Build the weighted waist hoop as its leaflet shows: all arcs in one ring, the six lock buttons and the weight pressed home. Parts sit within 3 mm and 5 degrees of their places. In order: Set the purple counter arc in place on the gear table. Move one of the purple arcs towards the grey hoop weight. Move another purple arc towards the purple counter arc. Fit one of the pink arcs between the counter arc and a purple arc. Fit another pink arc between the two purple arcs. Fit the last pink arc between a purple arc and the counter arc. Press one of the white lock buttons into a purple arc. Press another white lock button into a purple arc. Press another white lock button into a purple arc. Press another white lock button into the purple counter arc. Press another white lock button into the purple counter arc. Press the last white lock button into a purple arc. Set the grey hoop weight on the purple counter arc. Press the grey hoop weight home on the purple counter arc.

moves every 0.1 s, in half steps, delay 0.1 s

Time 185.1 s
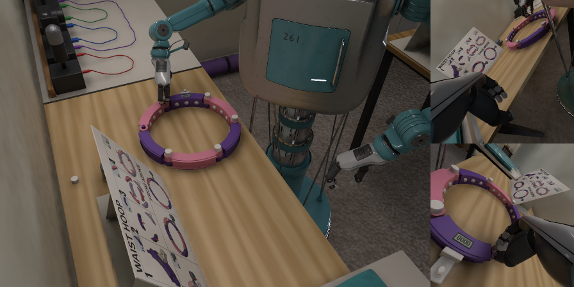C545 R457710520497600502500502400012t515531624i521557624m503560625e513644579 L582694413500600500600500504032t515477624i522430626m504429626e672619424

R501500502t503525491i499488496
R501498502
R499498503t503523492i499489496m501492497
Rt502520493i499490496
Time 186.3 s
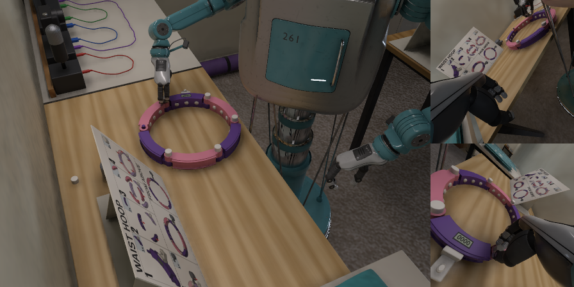C545 R457709520498600502500502400013t515532624i521559625m503561625e513643579 L582694413500600500600500504032t515477624i522430626m504429626e672619424

R501496497t502518494m501493497
hold
R500498500t501518494i499491497m501492497
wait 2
R502500499
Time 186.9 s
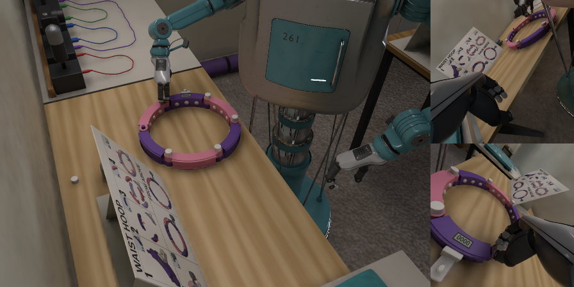C545 R457709520498600502500502400012t516532624i521559625m504561625e513643579 L582694413500600500600500504032t515477624i522430626m504429626e672619424

R502504499
R502506499t501517495
R500504500
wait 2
Rt501508498i499496499m500496499
R500502500t500500499i500499500m500499500
Rt500499500i500501500m500501500
Rt500499500i500502500m500502500
Rt500499500i500503500m500503500
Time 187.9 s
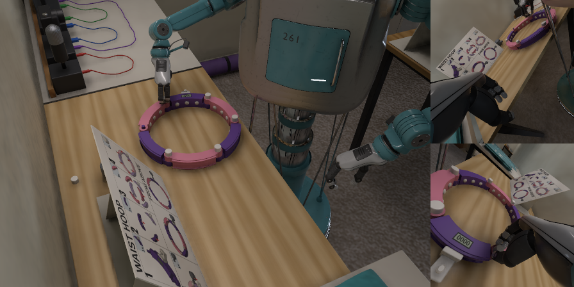C545 R457709520498600502500502400016t515530624i521559625m504562626e513643579 L582694413500600500600500504032t515477624i522430626m504429626e672619424

Rt500498500i500503500m500503500
Rt500495500i500507500m500505500
Rt500496500
hold
hold
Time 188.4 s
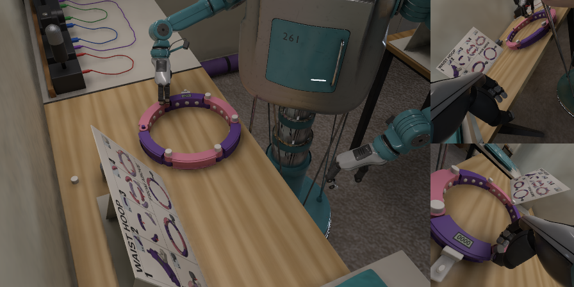C545 R457710520498600502500502400026t515526624i521566625m504567626e513643579 L582694413500600500600500504032t515477624i522430626m504429626e672619424

hold
hold
R500482500t500497500i500503500m500503499
R497462497
R489448485i500503500m500503500
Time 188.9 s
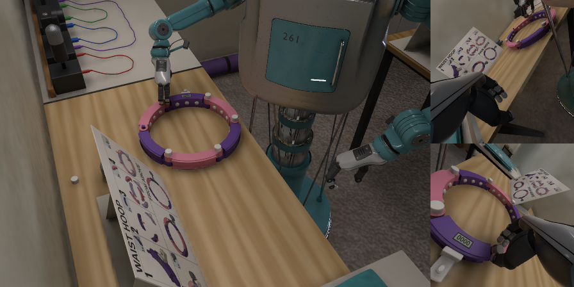C545 R457708520498600502500502400028t515525624i521568625m504569625e513643579 L582694413500600500600500504032t515477624i522430626m504429626e672619424

R475448470500502500500
R460468450499504498500
R449490435
R443502428500504500500e422538462
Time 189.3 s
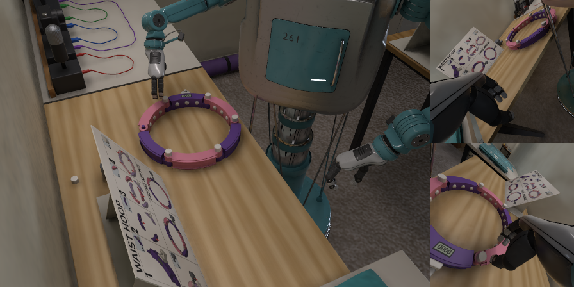C545 R452699514498600502499502400033t515522624i521571625m504572625e506642580 L582694413500600500600500504032t515477624i522430626m504429626e672619424

R441502429500504500500e425536457
R442500426500504500500
R442498426500504500500
R445500428498504501500
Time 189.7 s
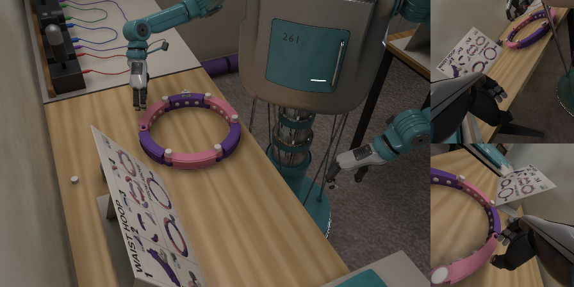C545 R440699499499600503496503400034t515522624i521571625m504572625e489649571 L582694413500600500600500504032t515477624i522430626m504429626e672620424

R445500428498504501500
R445502430498504501500
R443504430500504500500
R443504428500504500500
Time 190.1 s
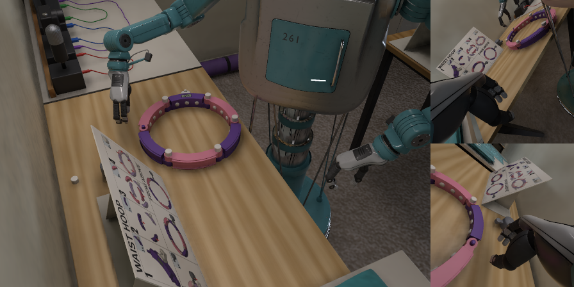C545 R428699483499600502494502400034t515522624i521571625m504572625e475652560 L582694413500600500600500504032t515477624i522430626m504429626e672620424

R442504426500504500500
R445504428498504501500
R445504430498504501500
R445504430498504501500
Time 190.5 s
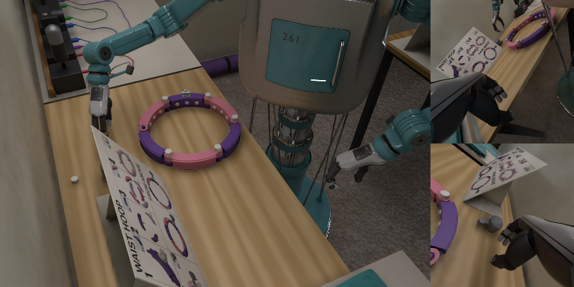C545 R416700468500600502491502400034t515522624i521571625m504572625e462652545 L582694413500600500600500504032t515477624i522430626m504429626e672620424

R445506428
R450512424500504500500
R456520424500506500500
R462530424499506503500
